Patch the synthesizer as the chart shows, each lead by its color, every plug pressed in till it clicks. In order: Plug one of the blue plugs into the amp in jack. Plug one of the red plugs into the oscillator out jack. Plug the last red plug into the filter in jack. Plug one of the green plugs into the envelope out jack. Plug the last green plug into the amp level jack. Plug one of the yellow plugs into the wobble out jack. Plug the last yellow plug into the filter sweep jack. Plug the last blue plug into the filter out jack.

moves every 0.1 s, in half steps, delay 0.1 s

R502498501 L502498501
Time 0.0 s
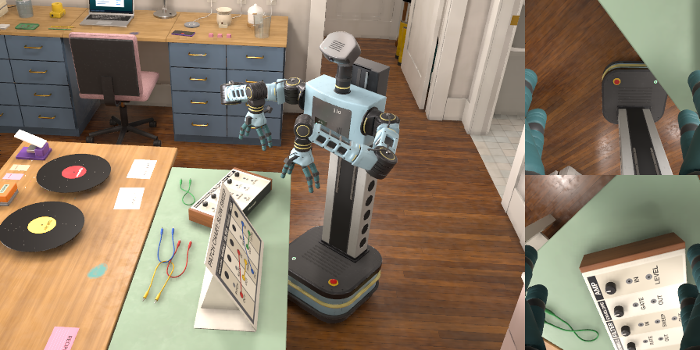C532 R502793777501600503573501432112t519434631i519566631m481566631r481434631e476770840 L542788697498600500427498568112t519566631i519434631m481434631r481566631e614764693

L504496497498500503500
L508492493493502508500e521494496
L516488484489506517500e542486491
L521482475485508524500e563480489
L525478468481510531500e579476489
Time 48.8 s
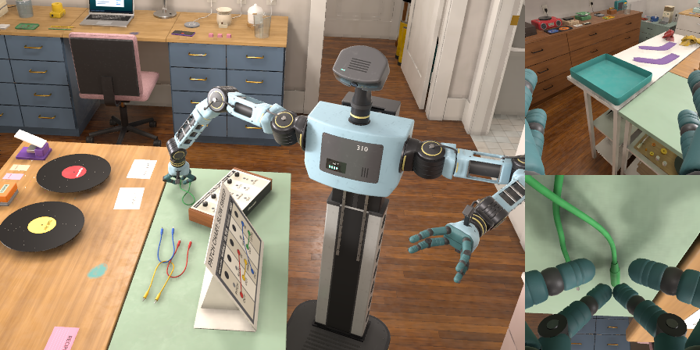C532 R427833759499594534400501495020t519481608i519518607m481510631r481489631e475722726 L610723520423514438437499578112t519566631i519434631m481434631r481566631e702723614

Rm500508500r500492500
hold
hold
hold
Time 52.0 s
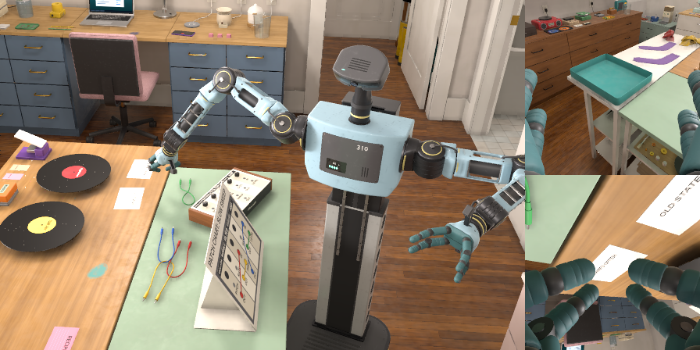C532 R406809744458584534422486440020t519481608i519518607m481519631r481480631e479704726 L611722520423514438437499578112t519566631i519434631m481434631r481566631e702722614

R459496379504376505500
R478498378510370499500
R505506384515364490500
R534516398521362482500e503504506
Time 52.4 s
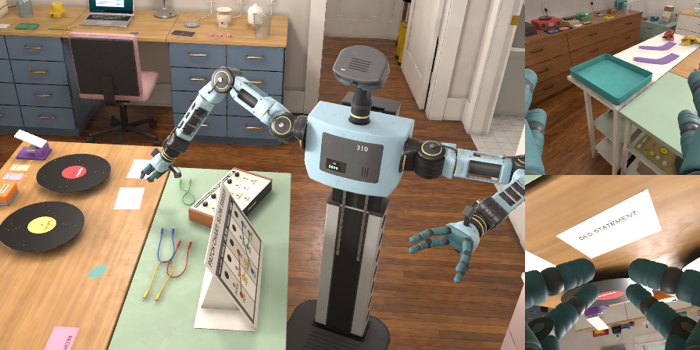C532 R399810722445583500482488402020t519481608i519518607m481519631r481480631e479704726 L611723520423514438437499578112t519566631i519434631m481434631r481566631e702723614

R562526420528364474500
R584534451536368468500e506506510
R600538489546374462500e506508510
R604538528553382458500e505508512
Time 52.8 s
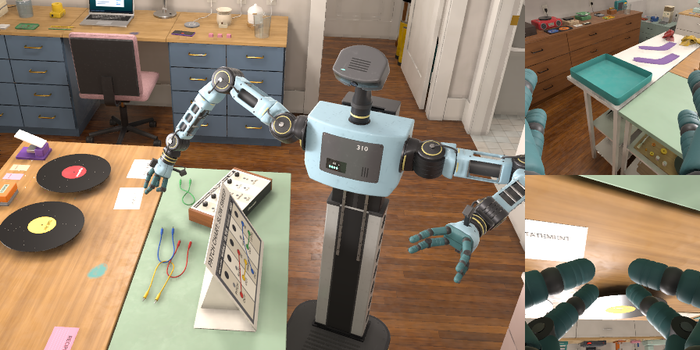C532 R408813711461590482542500409020t519481608i519518607m481519631r481480631e479704726 L610723520423514438437499578112t519566631i519434631m481434631r481566631e702722614

R598532566563390457500e504508509
R586522593569400458500e503506506
R568508613574410461500e502508505
R547494626576422466500e501506503
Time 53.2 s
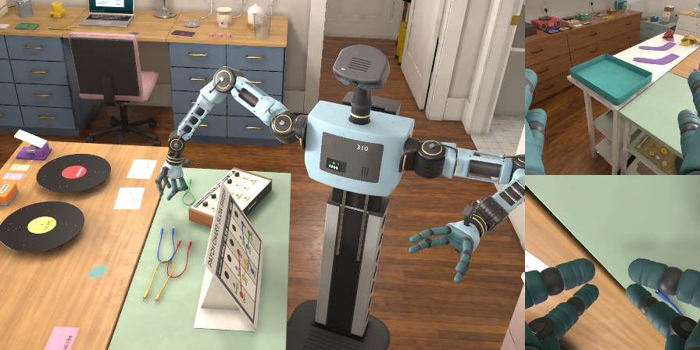C532 R425819721491600502589509455020t519481608i519518607m481519631r481480631e480705728 L610723520423514438437499578112t519566631i519434631m481434631r481566631e702722614

R529480630576432471500e501506503
R511470625571442475500e499506502
R500462612566450480500e499504502
R491458598561458486500e499504502
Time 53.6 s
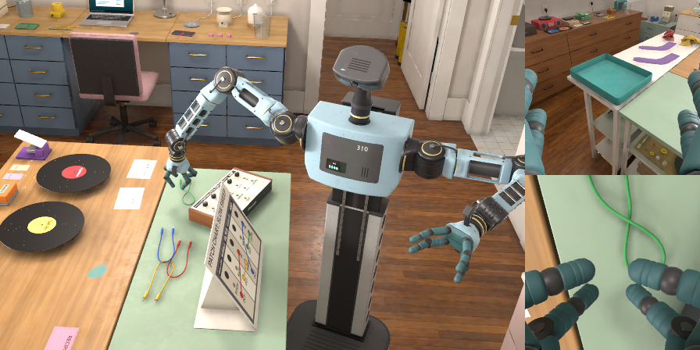C532 R429817739498595532599507487020t519481608i519518607m481519631r481480631e480706728 L611723520423514438437499578112t519566631i519434631m481434631r481566631e702722614

R488460580551466490500
R486464563541474495500e500502500
R489472544529482498500
R493482528519490499500
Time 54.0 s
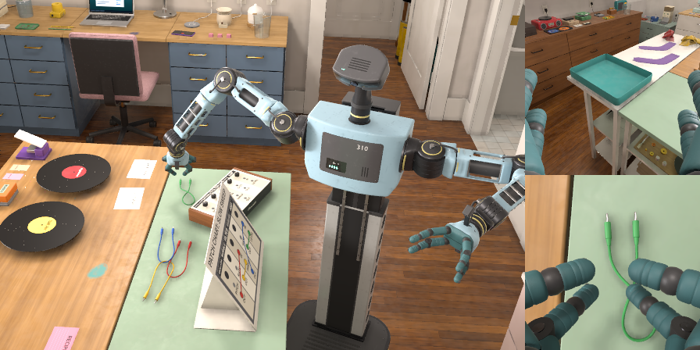C532 R427811751495583555600502506020t519481608i519518607m481519631r481480631e480706728 L610723520423514438437499578112t519566631i519434631m481434631r481566631e702722614

hold
hold
hold
hold
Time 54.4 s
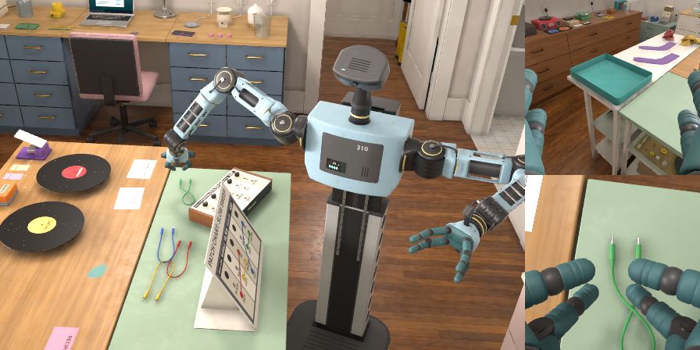C532 R426809754493580560600501509020t519481608i519518607m481519631r481480631e480706728 L611723520423514438437499578112t519566631i519434631m481434631r481566631e702723614

R501506503506500501500
R501516507513500501500
R500530516524500502500
R499542522535500503500
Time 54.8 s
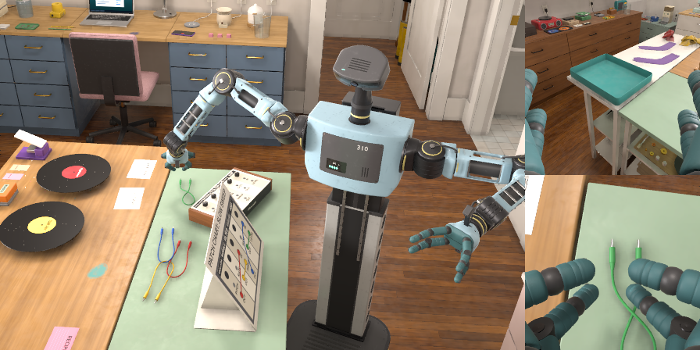C532 R426811755493577564600501509020t519481608i519518607m481519631r481480631e478708727 L611723520423514438437499578112t519566631i519434631m481434631r481566631e702723614

R500550525541500504500
R499554527544500504500
R498556529545500505500
R497554526544500504500
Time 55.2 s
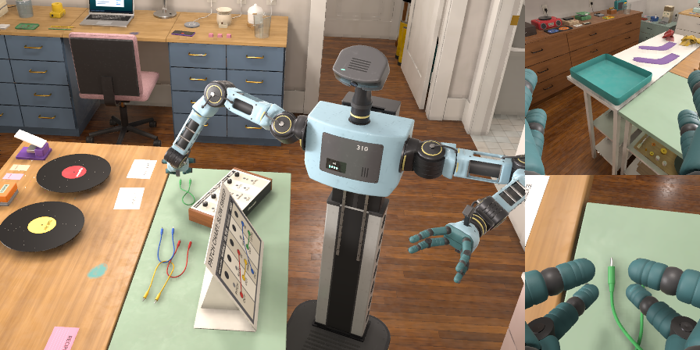C532 R426819760493561579600501509020t519481608i519518607m481519631r481480631e470718719 L610723520423514438437499578112t519566631i519434631m481434631r481566631e702723614

R498546524539498503500
R499536518530498503500
R500524512521498503500
hold
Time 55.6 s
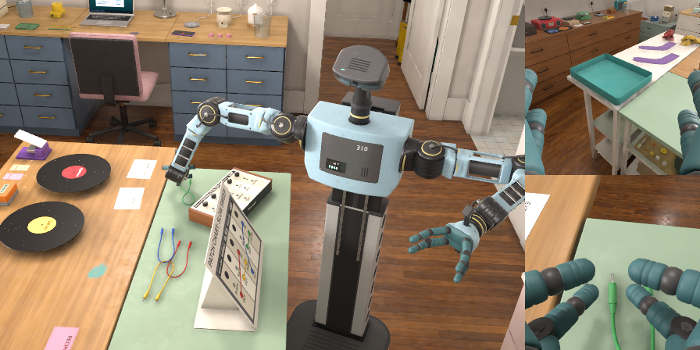C532 R425825763491546588600501509020t519481608i519518607m481519631r481480631e466730712 L610723520423514438437499578112t519566631i519434631m481434631r481566631e702723614

hold
hold
hold
hold
R502504501
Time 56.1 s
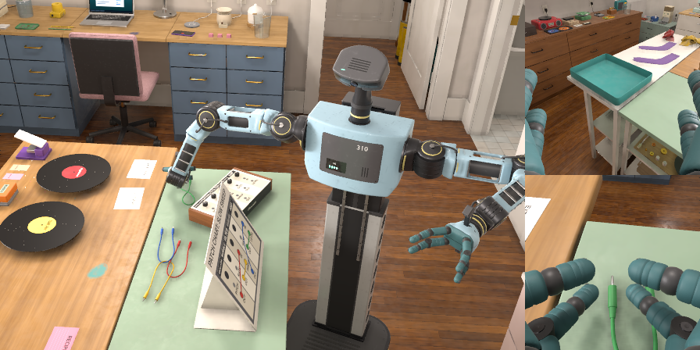C532 R425825764491544590600501510020t519481608i519518607m481519631r481480631e466731711 L610723520423514438437499578112t519566631i519434631m481434631r481566631e702723614

R502508501
R501514503
R501520503499500502500
R501522503
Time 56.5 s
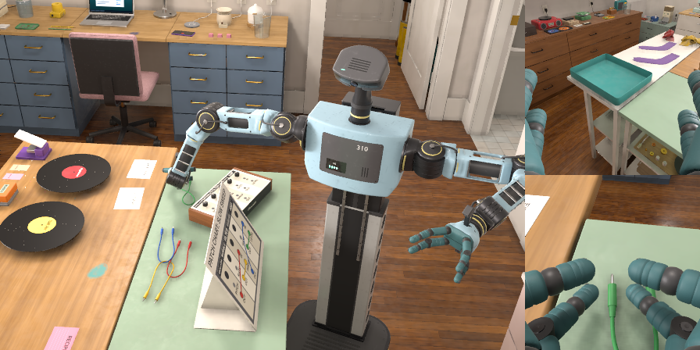C532 R425827764491544589600501510020t519481608i519518607m481519631r481480631e465733710 L610723520423514438437499578112t519566631i519434631m481434631r481566631e702723614

R501524503
R502522501
R502518501
hold
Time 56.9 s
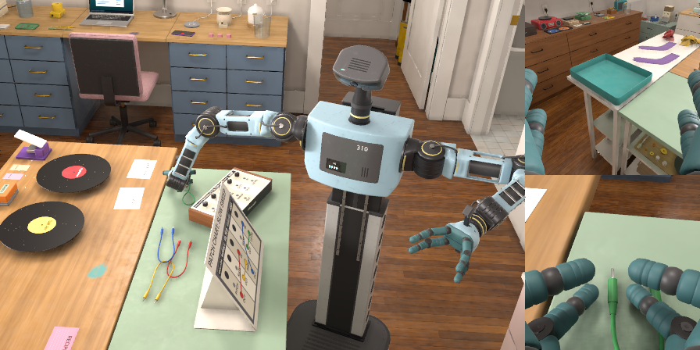C532 R425831764491544589600502510020t519481608i519518607m481519631r481480631e465737708 L610723520423514438437499578112t519566631i519434631m481434631r481566631e702723614

hold
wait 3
R502502501
hold
hold
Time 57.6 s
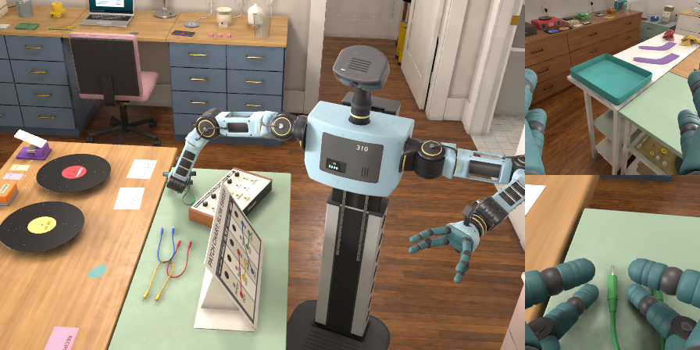C532 R425831764491544589600502510020t519481608i519518607m481519631r481480631e465737708 L610723520423514438437499578112t519566631i519434631m481434631r481566631e702723614

hold
hold
Rm500494501r500506501
hold
Rm500493501r500506501
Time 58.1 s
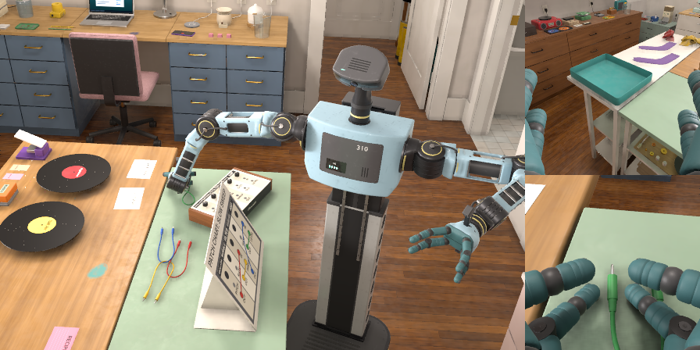C532 R425832764491544589600502510020t519481608i519518607m481516632r481484632e465737708 L610723520423514438437499578112t519566631i519434631m481434631r481566631e702723614

Rm500492499r500508499
Rm500494499
hold
Rm500496499r500506499
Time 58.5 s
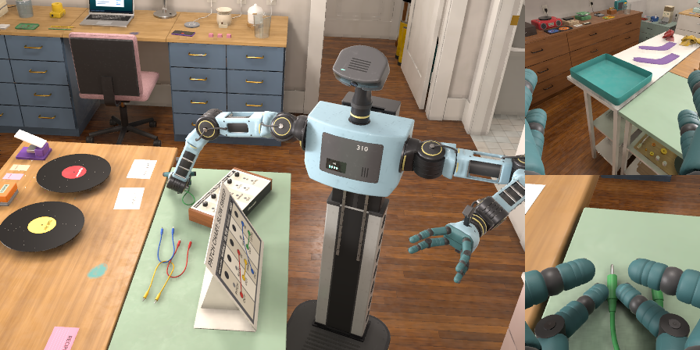C532 R425832764491544589600502510020t519481608i519518607m481510632r481489632e465737708 L610723520423514438437499578112t519566631i519434631m481434631r481566631e702723614

Rm500494498r500508498
Rm500492497r500509498
Rm500490497r500510498
Rm500489496r500511496
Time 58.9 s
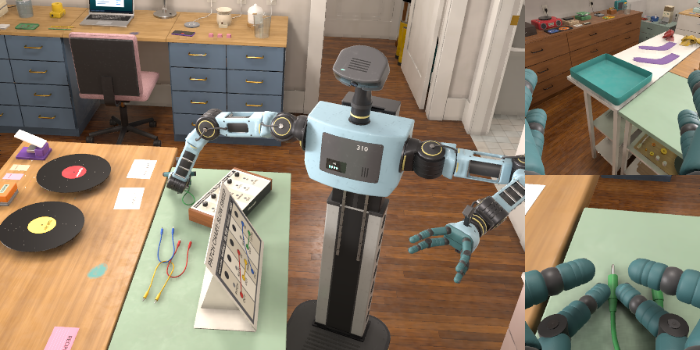C532 R425831764491544589600502510020t519481608i519518607m481510632r481490632e465737708 L610723520423514438437499578112t519566631i519434631m481434631r481566631e702723614

Rm500488496
hold
hold
R502494501
R502486501
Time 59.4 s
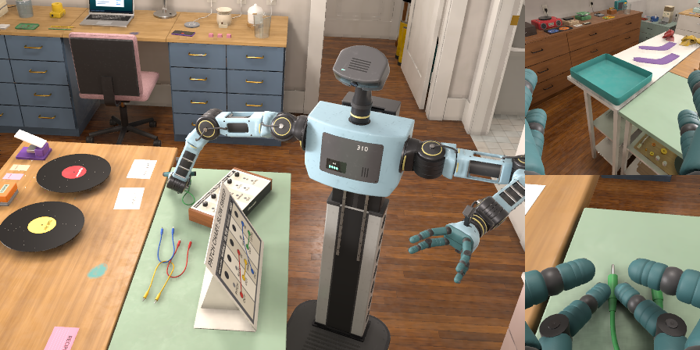C532 R425831764491544589600502510020t519481608i519518607m481509632r481491633e465737708 L611723520423514438437499578112t519566631i519434631m481434631r481566631e702723614

R502478501
R502474501
R502472501
R502474501
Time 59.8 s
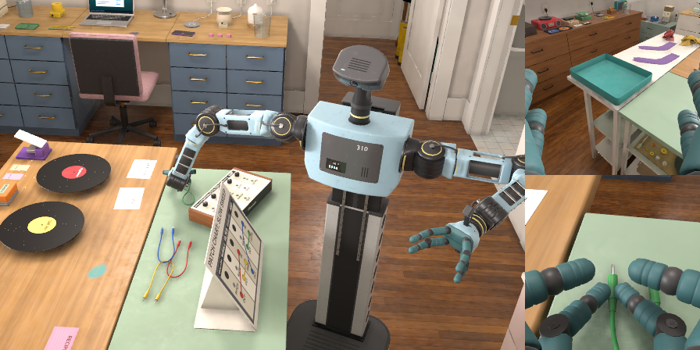C532 R425828764490544589600502510020t519481608i519518607m481509632r481491633e465734710 L610723520423514438437499578112t519566631i519434631m481434631r481566631e702723614

R501480503
hold
hold
hold
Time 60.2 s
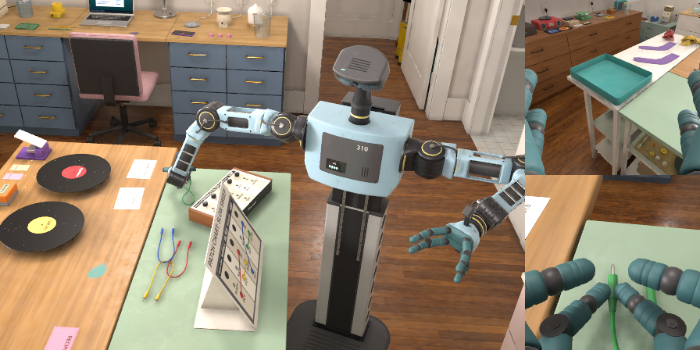C532 R425826764491544589600502510020t519481608i519518607m481509632r481491633e466732711 L610723520423514438437499578112t519566631i519434631m481434631r481566631e702723614

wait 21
R504492497496496495500
R506482494491492491500
R510468490485486485500
R512458486481480480500
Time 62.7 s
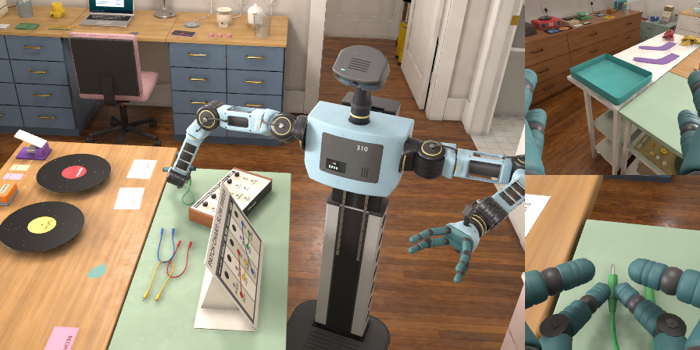C532 R426825763490546588599499512020t519481608i519518607m481509632r481491633e466728713 L610723520423514438437499578112t519566631i519434631m481434631r481566631e702723614

R517454482477478476500e533422552
R521454479476476473500
R523456479474476472500
R526460478476474473500
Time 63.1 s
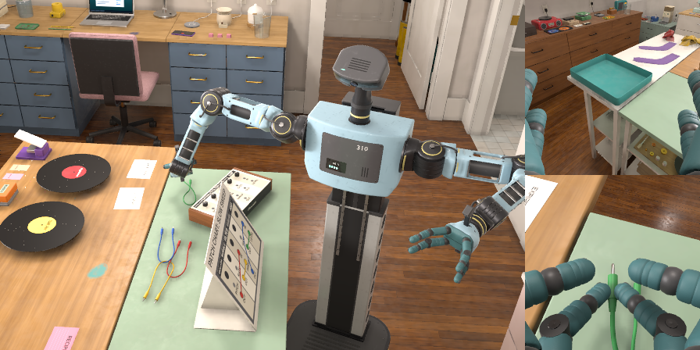C532 R428818760486557581596489524020t519481608i519518607m481509632r481491633e471716720 L611723520423514438437499578112t519566631i519434631m481434631r481566631e702722614

R530464475476474473500
R533466473476474473500
R539468471474474472500m500502500r500499500
R542468470474476472500r500498500
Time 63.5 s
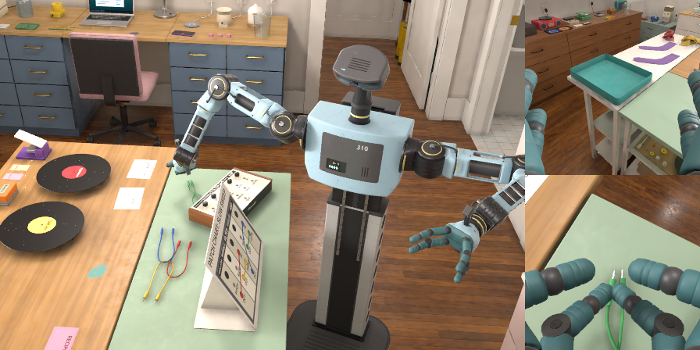C532 R432813756485569571590480539020t519481608i519518607m481506631r481494631e478706725 L611723520423514438437499578112t519566631i519434631m481434631r481566631e702722614

R546470471474476472500
R547472469474476472500e551452524
R550474468474474472500
R551478466474474472500
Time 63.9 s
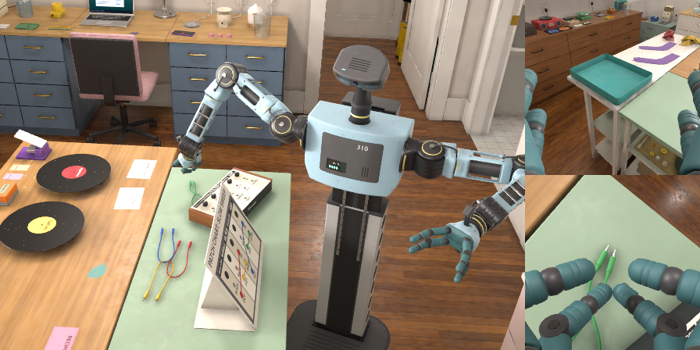C532 R439809751487579560581473553020t519481608i519518607m481508631r481492631e485698729 L611723520423514438437499578112t519566631i519434631m481434631r481566631e702723614

R552480467474474472500
R552484467474476472500
R551486469474476472500
R548490472474476472500
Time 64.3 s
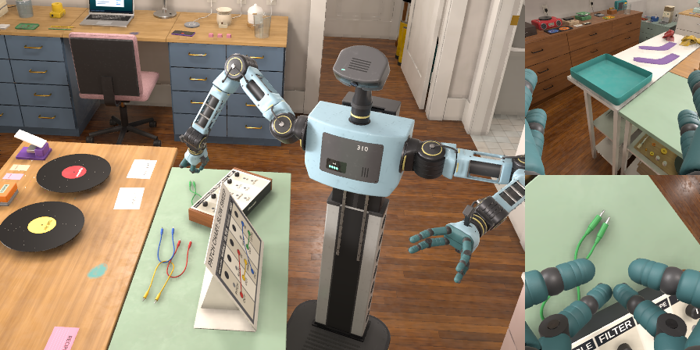C532 R447806745492588548568470567020t519481608i519518607m481508631r481492631e492693731 L611723520423514438437499578112t519566631i519434631m481434631r481566631e702723614

R547492473475476470500
R543496476475474470500
R543498476474474472500
R541500479474474472500
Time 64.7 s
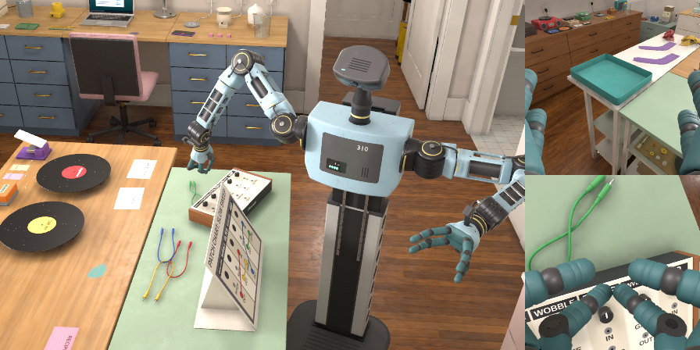C532 R455805740501594534552470580020t519481608i519518607m481508631r481492631e497691733 L611723520423514438437499578112t519566631i519434631m481434631r481566631e702723614

R541500479474476472500
R542500482474476472500
R542502482474476472500e510502508
R541502484476476473500e500498500
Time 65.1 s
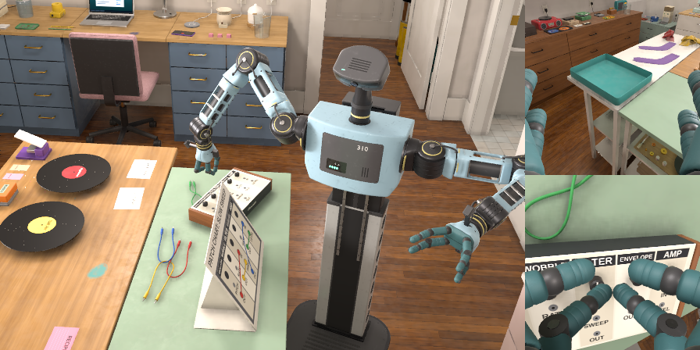C532 R461805737510597524539474588020t519481608i519518607m481508631r481492631e500692736 L611723520423514438437499578112t519566631i519434631m481434631r481566631e702723614

R538502485476476473500e491498495
R536504485476476473500
R532504488479478477500e495508502
R525504491483482481500
